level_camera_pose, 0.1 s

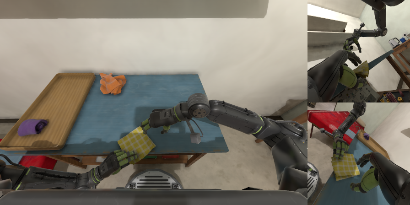R 3 467 211, -21 98 1, -98 -21 1, 60, tips 15 9 124, 24 84 125, 6 84 125, -10 40 66, -21 39 60. L -100 579 125, 78 44 45, -38 90 -22, 49, tips 15 -15 125, 24 -78 125, 7 -78 126, -10 -40 66, -21 -39 59. Base. Head 0 51. Camera 1331, 0 78 62, 100 0 0
R501617303479598501402479501060t500500500i500500500m500500500r500500500l500500500 L475645281578544545462590478049t500500500i500500500m500500500r500500500l500500500 B500500500 E500500

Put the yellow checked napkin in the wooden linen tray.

Rr500500501 L475644281578544545462590478039t500496500i500504500m500506500 E500499
